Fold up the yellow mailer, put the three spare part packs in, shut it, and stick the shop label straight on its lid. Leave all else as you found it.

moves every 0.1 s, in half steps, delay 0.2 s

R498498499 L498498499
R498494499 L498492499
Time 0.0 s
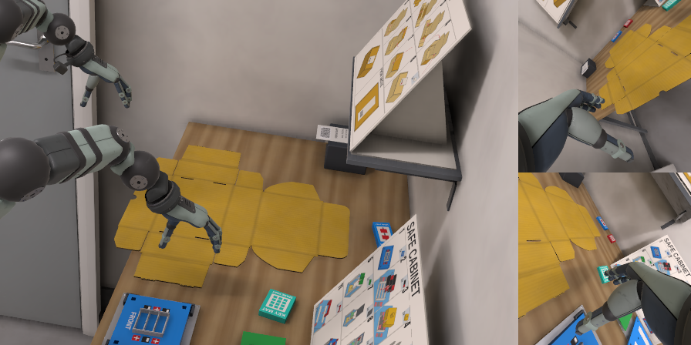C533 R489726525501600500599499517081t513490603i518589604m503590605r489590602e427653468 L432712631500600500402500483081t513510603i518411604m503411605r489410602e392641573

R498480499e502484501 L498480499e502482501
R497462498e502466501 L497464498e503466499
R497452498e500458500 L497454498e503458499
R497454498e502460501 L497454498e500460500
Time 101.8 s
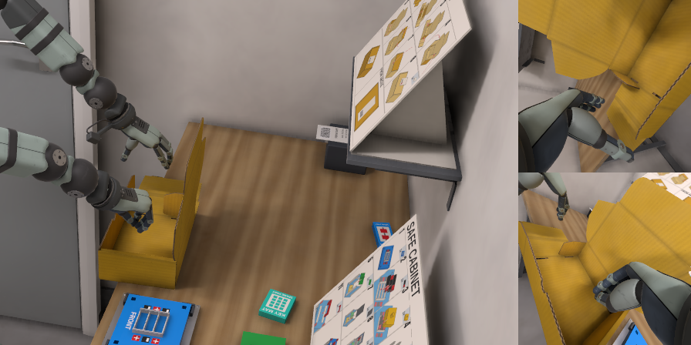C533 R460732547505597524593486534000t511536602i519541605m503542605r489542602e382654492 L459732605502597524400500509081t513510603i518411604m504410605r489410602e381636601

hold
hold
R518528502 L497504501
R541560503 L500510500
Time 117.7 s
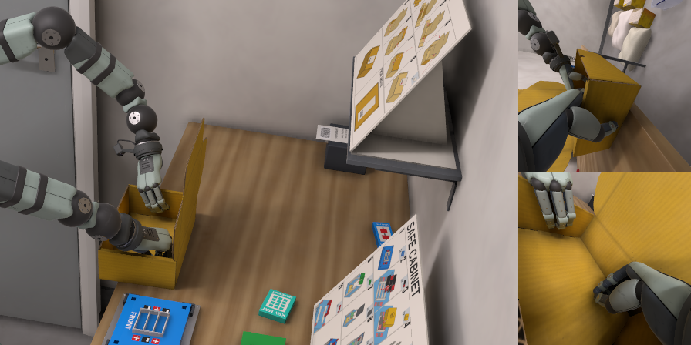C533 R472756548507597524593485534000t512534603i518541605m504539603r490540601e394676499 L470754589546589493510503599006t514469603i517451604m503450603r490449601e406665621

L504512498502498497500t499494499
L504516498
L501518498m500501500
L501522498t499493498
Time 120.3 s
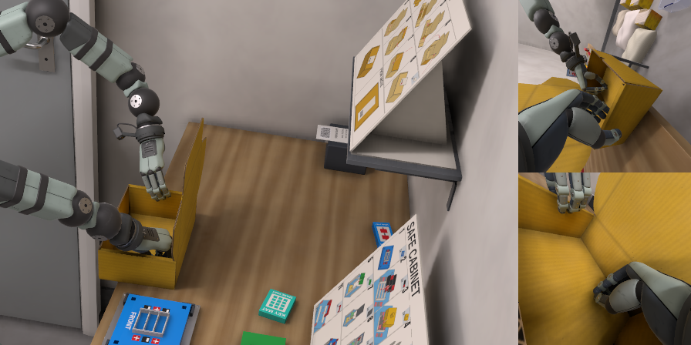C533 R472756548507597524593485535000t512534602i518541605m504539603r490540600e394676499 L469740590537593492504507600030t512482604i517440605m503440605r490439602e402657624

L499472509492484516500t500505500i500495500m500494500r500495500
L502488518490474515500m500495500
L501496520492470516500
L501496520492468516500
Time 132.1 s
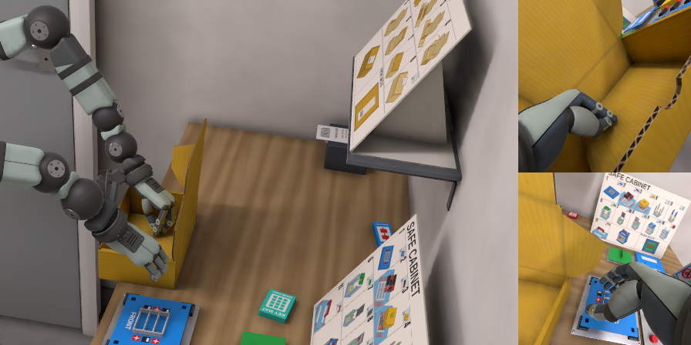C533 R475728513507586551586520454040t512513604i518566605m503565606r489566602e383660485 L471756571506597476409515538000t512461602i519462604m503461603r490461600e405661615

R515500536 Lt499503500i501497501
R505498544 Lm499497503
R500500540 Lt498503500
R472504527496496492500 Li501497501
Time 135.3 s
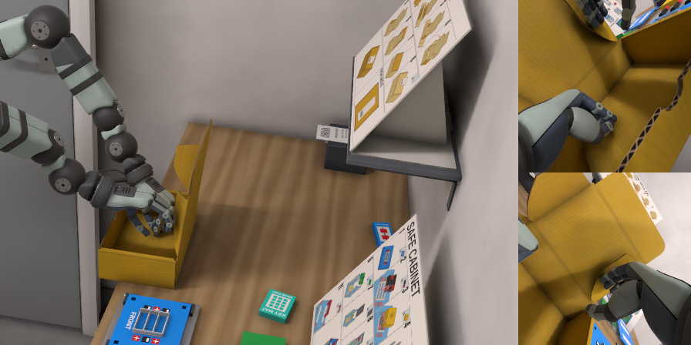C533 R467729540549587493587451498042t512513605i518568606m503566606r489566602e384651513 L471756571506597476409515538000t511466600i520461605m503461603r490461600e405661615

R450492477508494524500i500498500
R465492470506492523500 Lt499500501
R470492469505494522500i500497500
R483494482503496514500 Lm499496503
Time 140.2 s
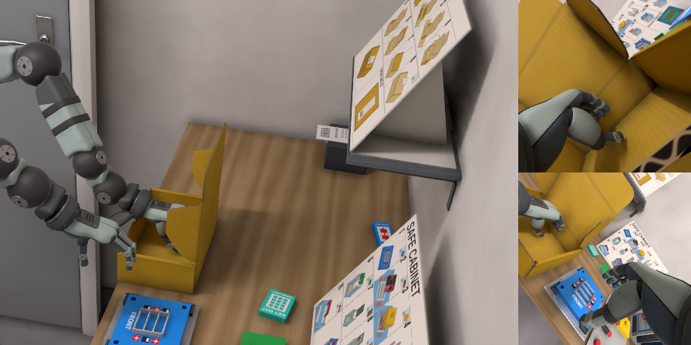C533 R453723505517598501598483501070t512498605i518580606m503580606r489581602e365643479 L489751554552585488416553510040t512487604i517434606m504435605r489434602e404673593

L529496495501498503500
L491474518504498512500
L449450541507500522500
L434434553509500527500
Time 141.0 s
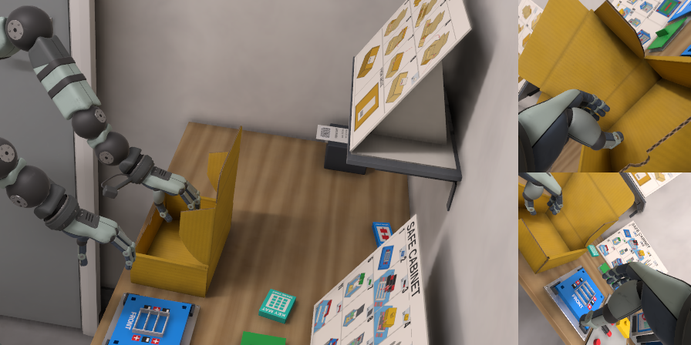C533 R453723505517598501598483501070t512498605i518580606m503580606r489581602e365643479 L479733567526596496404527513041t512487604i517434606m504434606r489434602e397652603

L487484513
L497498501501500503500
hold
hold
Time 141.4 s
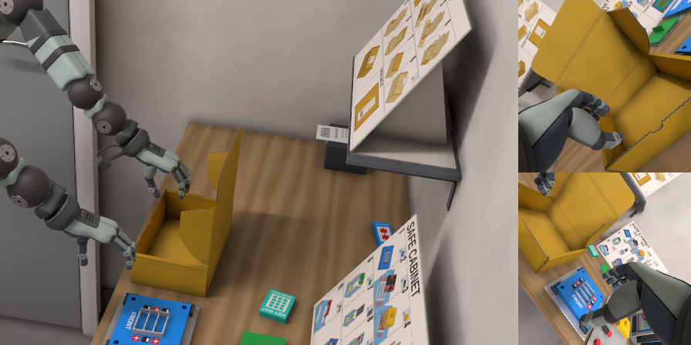C533 R454723505517598501598483501070t512498605i518580606m503580606r489581602e365643479 L476730570521598497403521513041t512487604i517434606m504434606r489434602e393646607

R485500505497484501500t500498500i500503500m500503500r500502500 L474496519500498500500t500501501i500498500m500499500r500499500
R475502510496470502500t500494499i500506499m500507499r500506500 L450492536499496502500t500505501i500495500m500495500r500495500
R470504509498466503500t500492499i500508499m500509500r500509500 L445492548499496502500t500508500i500492500m500492500r500492500
R470504509497466505500r500506500 L453496553499496502500t500510500i500490500m500489500r500489500
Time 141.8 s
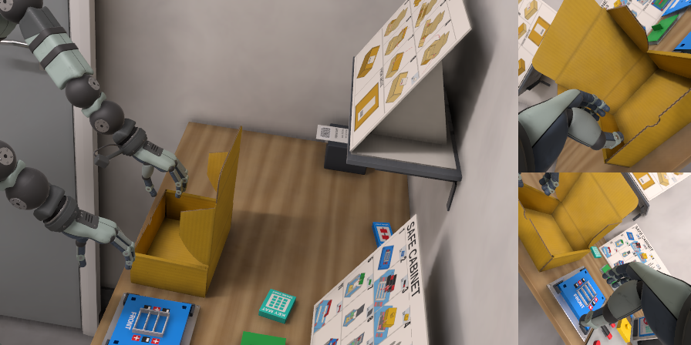C533 R451723506516599501598484513074t512496604i518583606m503583606r489583602e363644477 L471729574520598497403520512043t512489605i517433606m504433606r489433602e391643609

R471506507497464505500r500504500 L461502560501496503500
R473506509497464505500 L467504562501496503500
R473506509498466503500 L470504564499496502500
R472504510498466503500 L474504565499494502500
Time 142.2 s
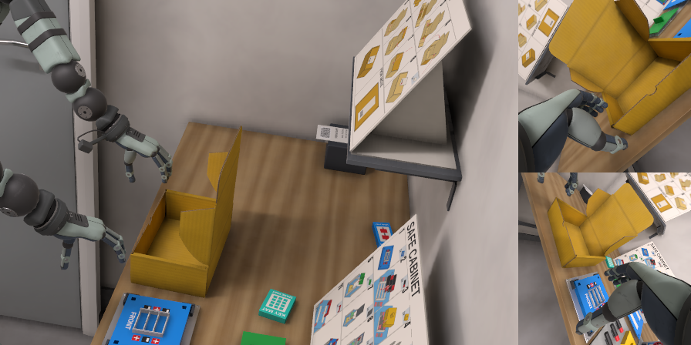C533 R445725507512599502591488539081t512490603i518589604m503589606r489590602e360645472 L462729586519598498402519509063t512498605i517423606m504422606r489422602e386638618

R472504510497464505500 L478506567499494504500
R471504507497464505500 L479508568
R473506509497466505500 L482510567499496502500
R472506510497466505500 L484508568499496502500
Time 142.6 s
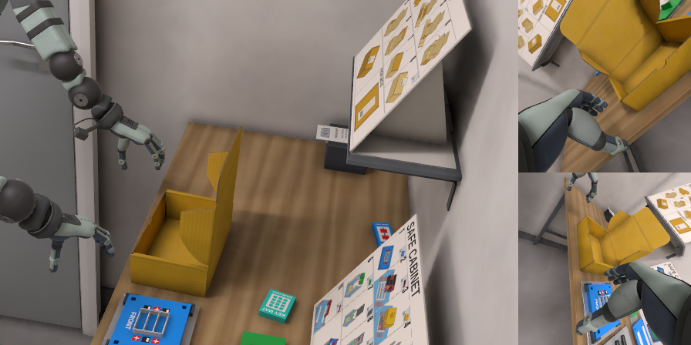C533 R439726509508600502578492562081t512490603i518589604m503589606r489591603e358646469 L457731600517599498402517505064t512499605i517423606m504422606r489422602e383636628

R472506510497466505500 L487508568501496503500e492508557
R470506509498466506500 L488510569501494503500e493510555
R471506507498466506500 L491510568499494502500e489512550
R471506507498464503500 L491510568499496502500e487512549
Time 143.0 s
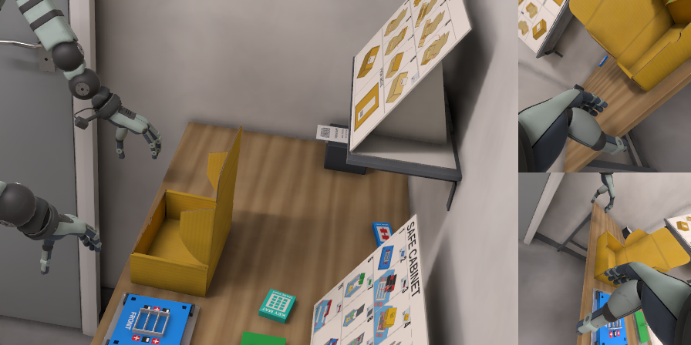C533 R433728511504600502560496580081t512490603i518589604m503589606r489591603e359647468 L454733615516599498401516502064t512499605i517423606m504422606r489422602e380637641

R473506509498464503500 L492510567499496502500
R475504510497468505500 L493510562499496502500
R482504505498480503500 L495506540
L497500512
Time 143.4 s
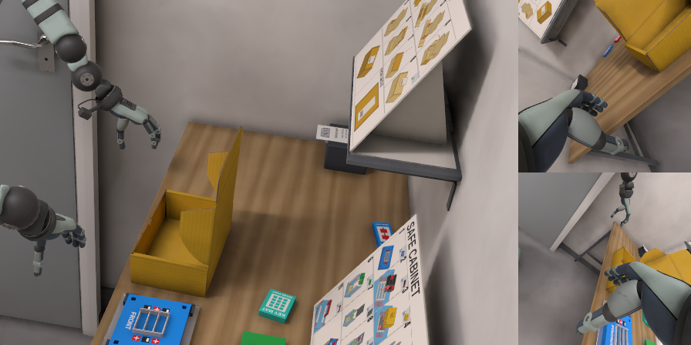C533 R427729513500600500535500594081t512490603i518589604m503589606r489591603e360647470 L452736631514599498401514498064t512499605i517423606m504422606r489422602e377640651

hold
hold
hold
R497498501
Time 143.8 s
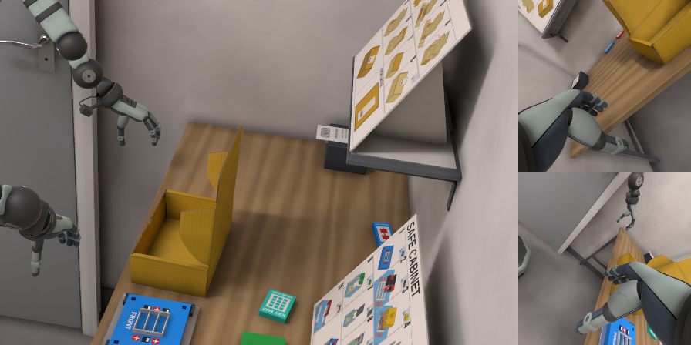C533 R427730513500600500534500594081t512490603i518589604m503589606r489591603e361647470 L452736632514599498401514498064t512499605i517423606m504422606r489422602e376640652

hold
R496498499
R496498499
hold
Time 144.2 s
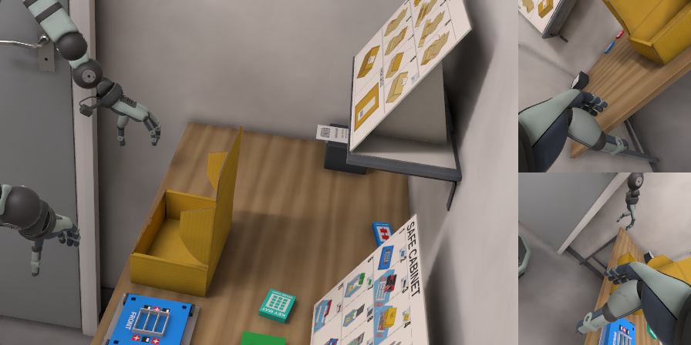C533 R426729513500600500534500594081t512490603i518589604m503589606r489591603e360647470 L452736632514599498401514498064t512499605i517423606m504422606r489422602e376640652

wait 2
B501500500
B505500500
B512499500
B520498500
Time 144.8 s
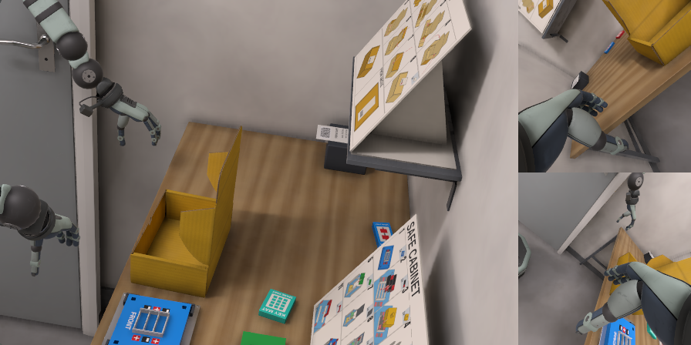C533 R427729513500600500534500594081t512490603i518589604m503589606r489591603e361647470 L453736632514599498401514498064t512499605i517423606m504422606r489422602e377640652

B526498500
B532498500
B538497500
B543497500
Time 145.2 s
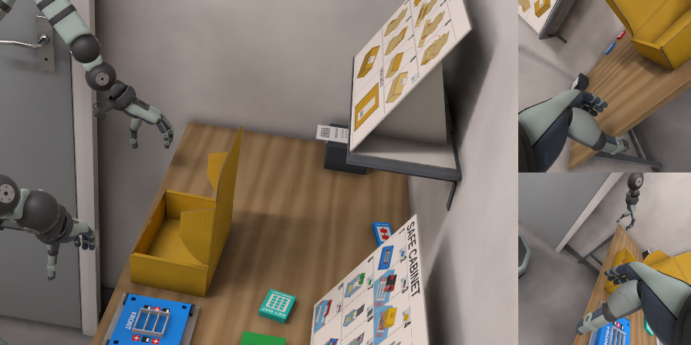C533 R438730510500600500534500594081t512490603i518589604m503589606r489591603e372647468 L464736629514599498401514498064t512499605i517423606m504422606r489422602e388640650

B547497499
B550496499
B553496500
B555496500
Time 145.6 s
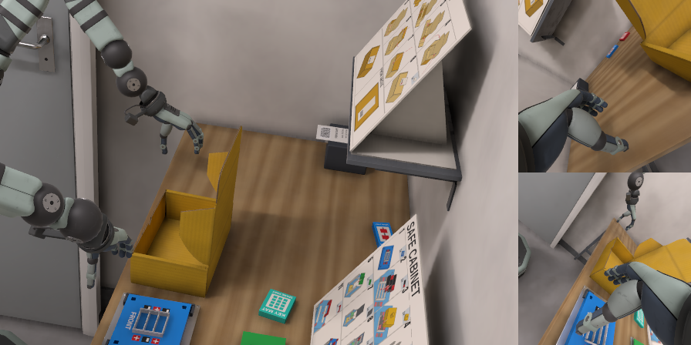C533 R461730505500600500534500594081t512490603i518589604m503589606r489591603e392647463 L487736624514599498401514498064t512499605i517423606m504422606r489422602e408640645

B557496500
B558496500
B558496500
B556496500
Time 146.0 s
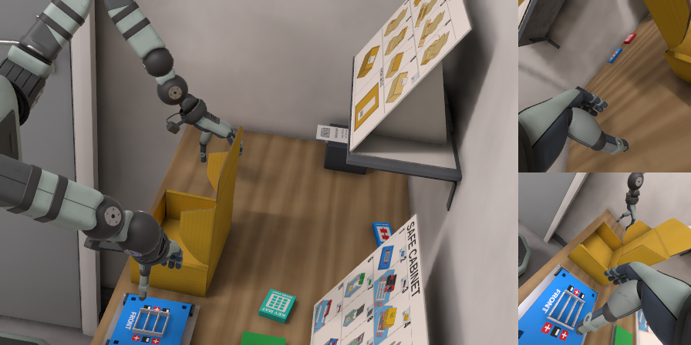C533 R485729500500600500534500594081t512490603i518589604m503589606r489591603e416647458 L511736619514599498401514498064t512499605i517423606m504422606r489422602e432640640

B553496499
B551496499
B547497500
B543497500
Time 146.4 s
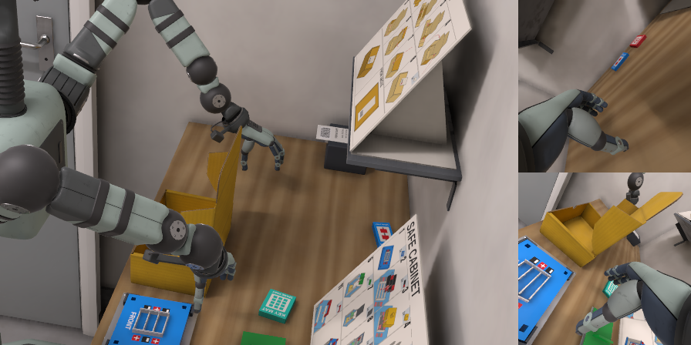C533 R505729495500600500534500594081t512490603i518589604m503589606r489591603e439647453 L532736614514599498401514498064t512499605i517423606m504422606r489422602e456640635

B537497500
B532498500
B526499500
B520499500
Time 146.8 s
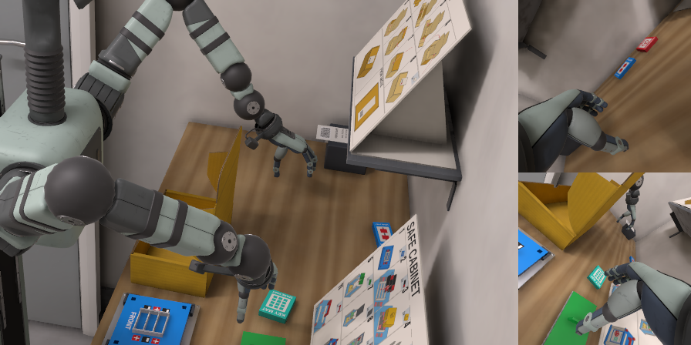C533 R522730492500600500534500594081t512490603i518589604m503589606r489591603e456646449 L548736610514599498401514498064t512499605i517423606m504422606r489422602e472640631

B513499500
B506499500
hold
hold
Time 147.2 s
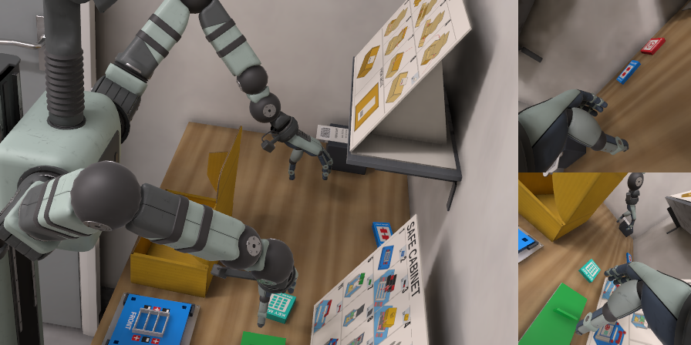C533 R528730490500600500534500594081t512490603i518589604m503589606r489591603e462646448 L555736609514599498401514498064t512499605i517423606m504422606r489422602e478640630

hold
hold
hold
hold
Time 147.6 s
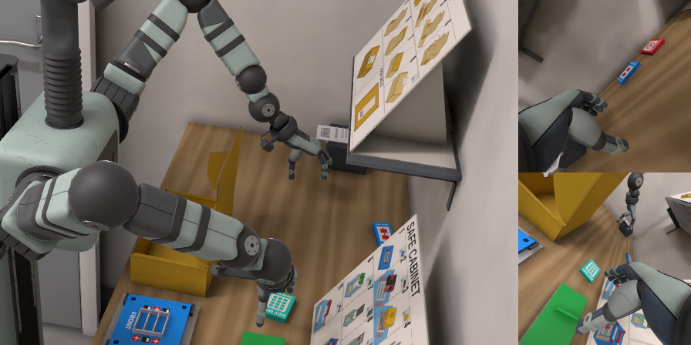C533 R528729490500600500534500594081t512490603i518589604m503589606r489591603e462647448 L554736609514599498401514498064t512499605i517423606m504422606r489422602e478640630

hold
hold
L497498501
hold
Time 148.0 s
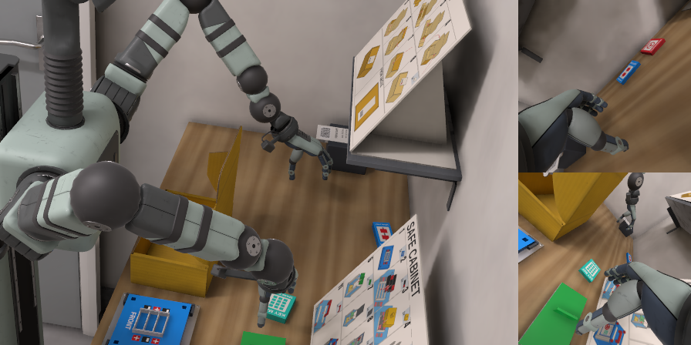C533 R528729490500600500534500594081t512490603i518589604m503589606r489591603e462647448 L554736609514599498401514498064t512499605i517423606m504422606r489422602e478640630

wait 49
R499500504 L504500498
R506506523 L532510480499500497500
R516512544 L563520462499500494500
R523518553 L579526456499498494500
R520520554 L582526456
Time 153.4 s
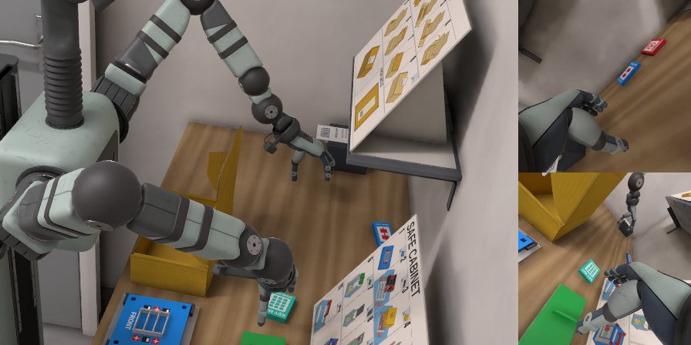C533 R529730494500600500534500594081t512490603i518589604m503589606r489591603e465647450 L559737606515599497401515498064t512499605i517423606m504422606r489422602e485643626

R514520552 L577522455499500494500
R510522554 L577518452498500492500
R511524553 L577518455
R512526551 L579518456499498494500
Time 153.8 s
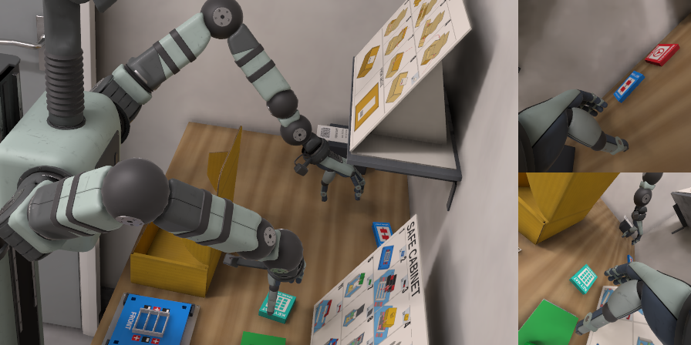C533 R533735506500600500534500594081t512490603i518589604m503589606r489591603e473649457 L578743596519598497402519498064t512499605i517423606m504422606r489422602e498652615

R509530552 L581514453497498493500
R504530548 L575510456499500494500
R500516529 L544504474
R499504509 L511500490499500497500
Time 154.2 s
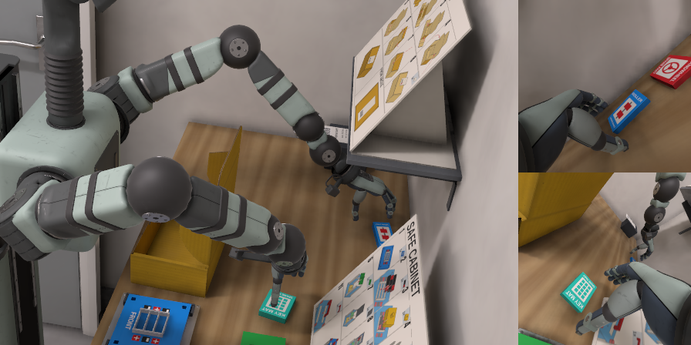C533 R536742517500600500534500594081t512490603i518589604m503589606r489591603e480653464 L596747586522597496403522496064t512499605i517423606m504422606r489422602e508664604

hold
R496498499
L499498502
hold
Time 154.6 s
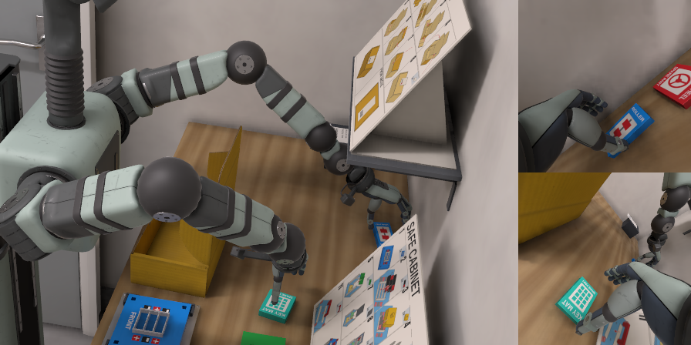C533 R536743520500600500534500594081t512490603i518589604m503589606r489591603e481654465 L599748584523597495403523497064t512499605i517423606m504422606r489422602e508665603

hold
hold
hold
hold
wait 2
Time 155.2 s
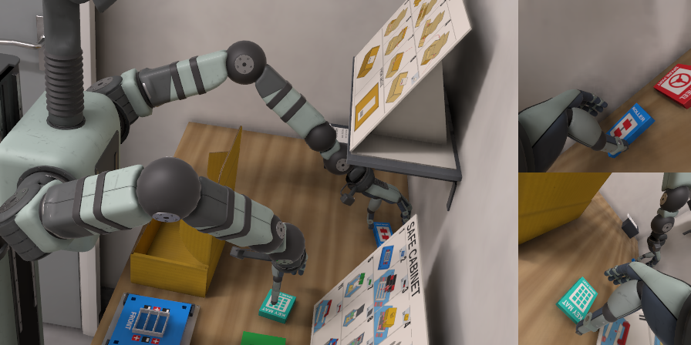C533 R536743520500600500534500594081t512490603i518589604m503589606r489591603e481654464 L600748584524597495403523497064t512499605i517423606m504422606r489422602e508666603

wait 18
R498516499 L501508498504500512500
R497536498 L502518497507500526500
R497544498 L503522495505500532500
R497542498 L503522495505500529500
R497530501 L499518497503500517500
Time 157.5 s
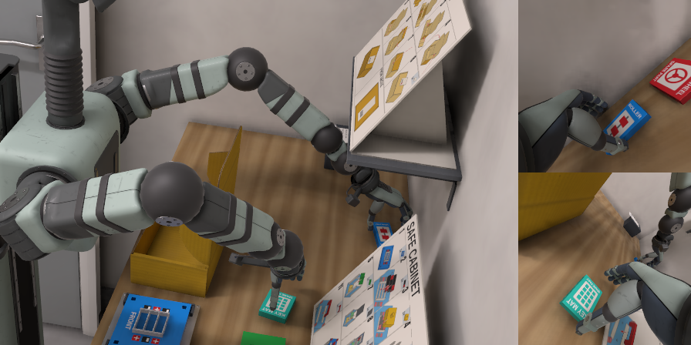C533 R536750519500600500534500594081t512490603i518589604m503589606r489591603e483657465 L600751583508600498400508497064t512499605i517423606m504422606r489422602e510670599

R497520501 L496516499
R497518501 L494516501
R497516501 L497516501
R497510501
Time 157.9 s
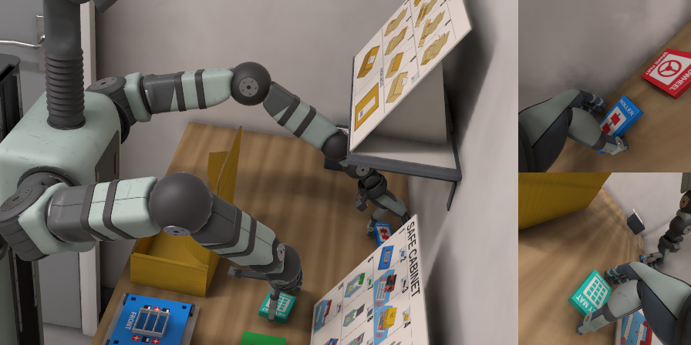C533 R536755519500600500534500594081t512490603i518589604m503589606r489591603e486660465 L600756583500600500400500497064t512499605i517423606m504422606r489422602e512675596

L498502499
hold
Rt500506501i500495501m500499499r500498500 Lm500502500r500502500
Rt500509501i500492501m500495499r500495500 Lt500497500i500503500m500505500r500505500
Lr500506500
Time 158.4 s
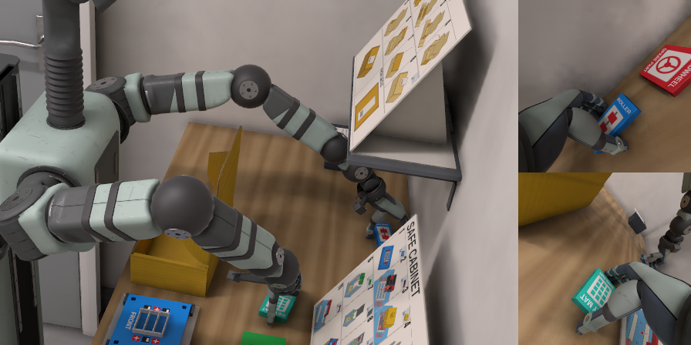C533 R536757520500600500534500594081t512491604i518588605m503589606r489590603e486661465 L600757583501600500400501497064t512499605i517423606m503422605r489422602e512676596

Rt500506500i500495500m500495500r500496500 Li500503500m500505500r500505500
Rt500505500i500495500m500494500r500496500 Lt500497500i500503500m500505500r500505500
Rt500506500i500495500m500494500 Lt500497500i500503500m500505500r500505500
Rt500501500i500499500m500494500r500496500 Li500503500m500505500r500505500
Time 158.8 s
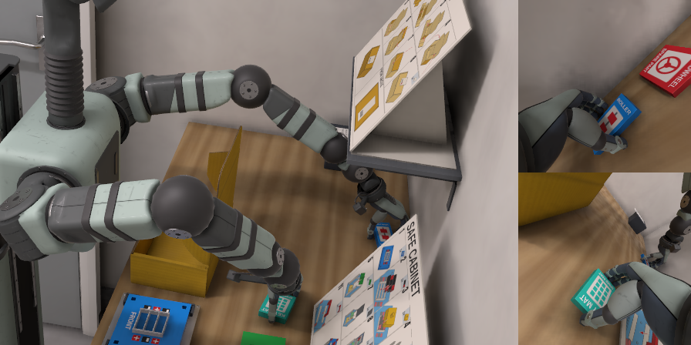C533 R536757519500600500534500594068t512500604i518580605m503582605r489584603e486661465 L600757583501600500400501497056t512495605i517427606m503426605r489429602e512676596

Rm500494500r500496500 Lt500497500i500503500m500505500r500505500
Rt500506501i500496501m500499501r500495500 Lt500497500i500504500m500505500r500505500
Rt500515501i500492501m500499501r500493500 Lm500505500r500505500
Rt501522500i499490501m500497500r500494500 Lt500497500i500504500m500505500r500505500
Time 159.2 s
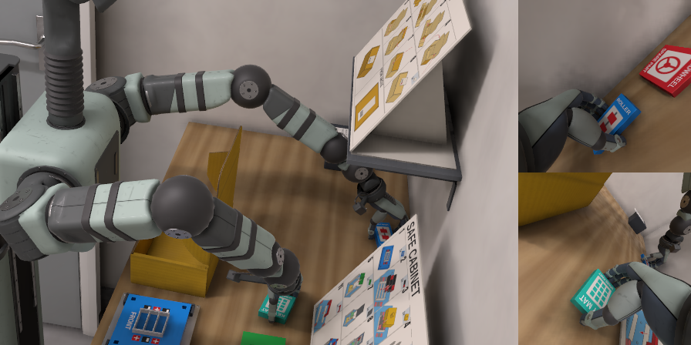C533 R536757519500600500534500594068t513499604i518579605m503578605r489579603e486661465 L600757583501600500400501497050t512493605i517430606m503430605r490434602e512676596

Rt501522499i499489500m500495499r500498500 Lt500497500i500505500m500505500r500505500
Lt500496500m500505500r500505500
Rt500520499i500488500r501498500 Lt500496500i500505500m500505500r500505500
Rm501495500 Lt500501500i500505500m500505500r500499500
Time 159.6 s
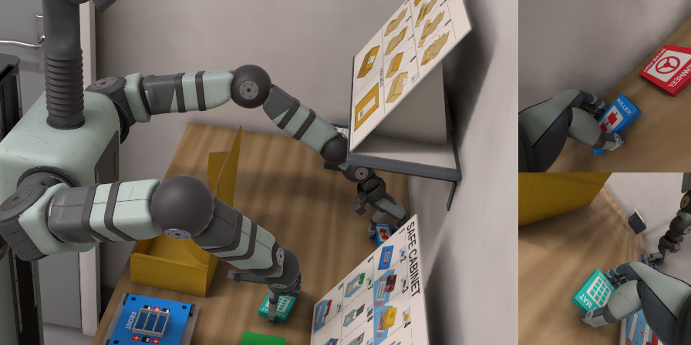C533 R536757519500600500534500594064t513502605i517579605m503579605r489579602e486661465 L600757583501600500400501497043t512490605i517434606m503435605r489440602e512676596

Rt499519499 Li500506499m500505500r500499500
Li500506499m500505500
Li500506500m500501500
Li500504500m500499500
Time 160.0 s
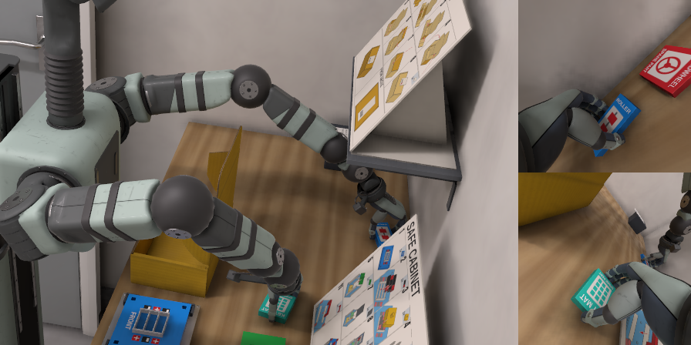C533 R536757519500600500534500594065t513502604i518579605m504579605r490579602e486661465 L600757583501600500400501497039t513491605i517438605m503440605r489440602e512676596

Li500504500
Lt500494499i500502499m500502499r500501500
Lt501487499i500505499m500504499
Lt501481497i500509498m500506499r500502499
Li500510498r500502499
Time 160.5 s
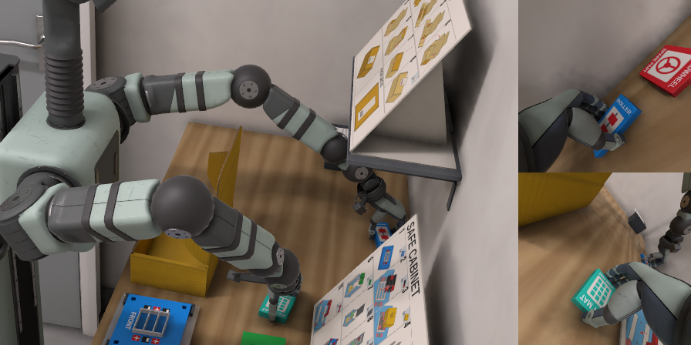C533 R536757519500600500534500594065t512502604i518578605m504579605r490579602e486661465 L600757583501600500400501497038t512490605i517440605m503440605r489440602e512676596

R498498499 L497498501t501482497i500512497m500508498
R498488499 L497488501
R498476499 L497476501
R497470501 L497468501r500501500
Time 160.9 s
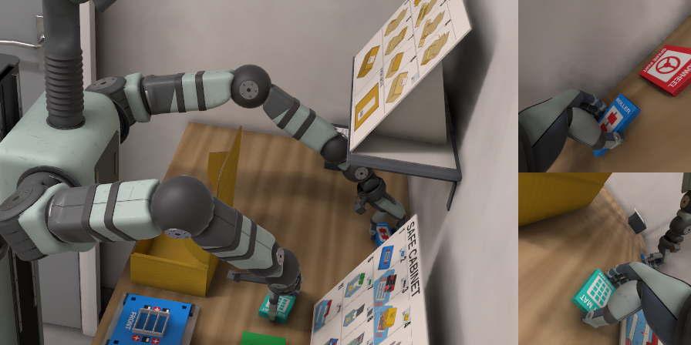C533 R536757519500600500534500594065t512502604i518578605m504579605r490579602e486661465 L600757583500600500400500497035t513488605i518441605m503441605r489441602e512675596

R497470501 L497468501
R497482501 L497480501
hold
hold
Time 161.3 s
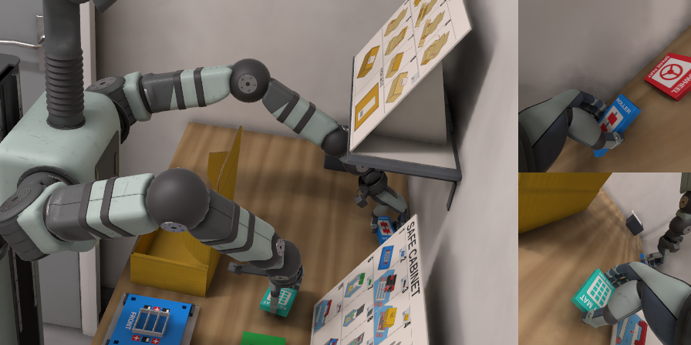C533 R536751519500600500534500594065t512502604i518578605m504579605r490579602e484657465 L600751583500600500400500497035t513489605i518441605m503441605r489441602e511672596

hold
hold
L497496498
hold
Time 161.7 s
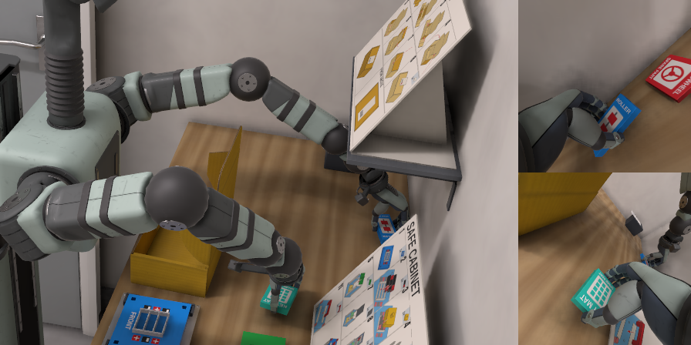C533 R536751519500600500534500594065t512502604i518578605m504579605r490579602e484657465 L600751583500600500400500497035t513489605i518441605m503441605r489441602e511672596

hold
hold
R496476481t501519499m499495500r500497500e488494482 L462488521499500497500
R494454462 L428476541499500494500
R489446455 L411468549500500493500
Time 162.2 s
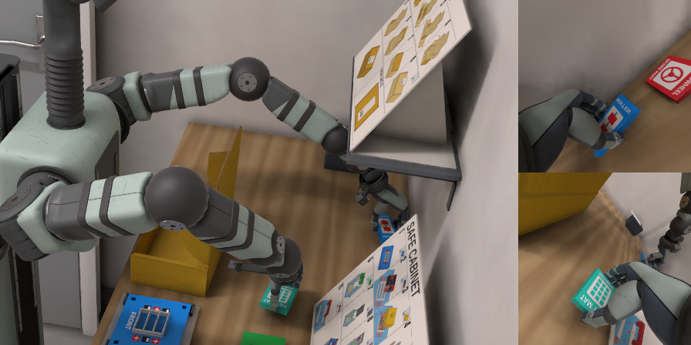C533 R536750519500600500534500594065t512502604i518578605m504579605r490579602e483657463 L599751583501600500400501497035t513489605i518441605m503441605r489441602e510668599

R487450454 L411470549500500493500
R488456449 L414474547499500494500
R487460446 L418476544499502494500t499482497e450454565
R486464445 L417474546499502494500
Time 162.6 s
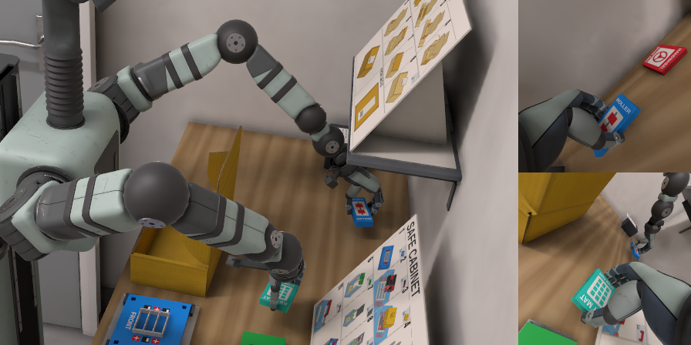C533 R534738507500600500535500594065t513502604i518578605m503579605r489579602e474651457 L579744595507600499400507497035t513489605i518441605m503441605r489441602e499652612

R482468443 L416472548499500494500
R479472441 L416470548499500494500
R480478444 L422472542499502494500
R487486465 L450484525
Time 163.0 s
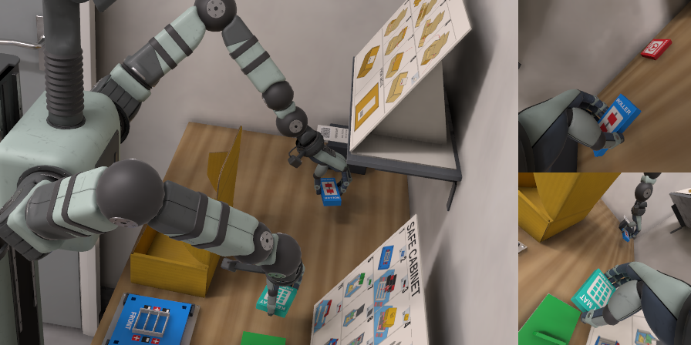C533 R531732497500600500534500594065t513502604i518578605m503579605r489579602e466647450 L563739604511599499401511498035t512489605i518441605m503441605r489441602e485643627

L483496508500500500500
hold
hold
hold
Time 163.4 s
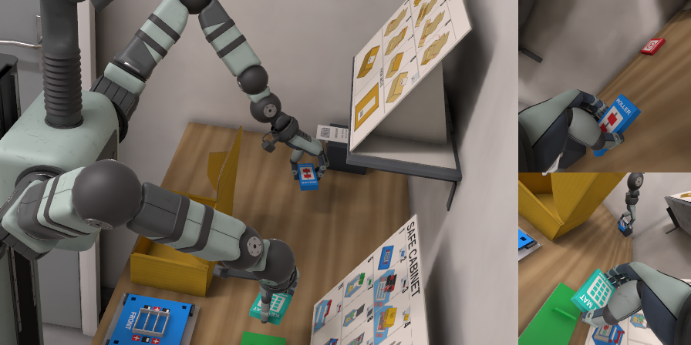C533 R529730490500600500534500594065t513502604i518578605m503579605r489579602e463647449 L555736609514599498401514498035t512489605i518441605m503441605r489441602e479641631

R496498499
R497498498 Lt501482497
R497498498
hold
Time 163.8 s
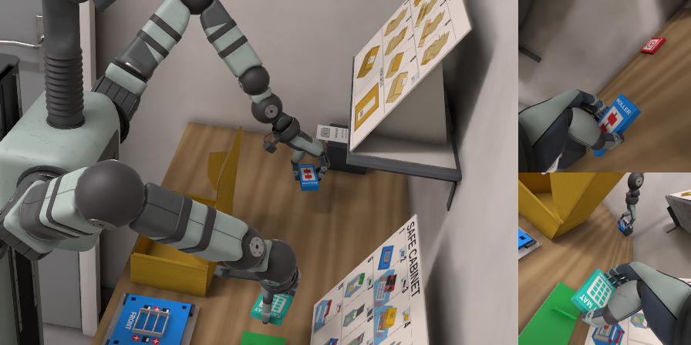C533 R529730490500600500534500594065t513502604i518578605m503579605r489579602e463647449 L555736609513599498401513498035t512489605i518441605m503441605r489441602e479641631

hold
hold
B497500500
Rt499519499i500489501m501495500r500496500 B489500500
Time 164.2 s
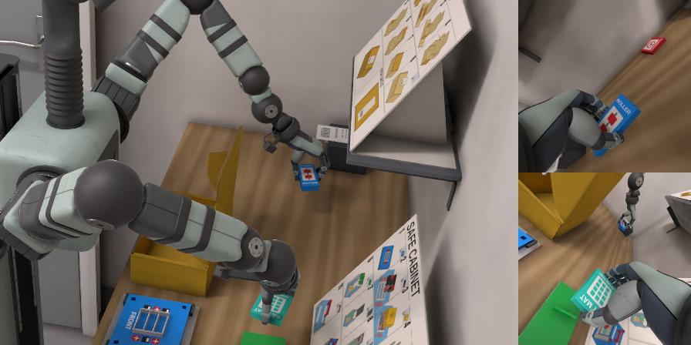C533 R529730490500600500534500594065t513502604i518578605m503579605r489579602e463646448 L555736609513599498401513498035t512489605i518441605m503441605r489441602e479641631

R496498499 B478500500
B466500500
B456500500
B447501499
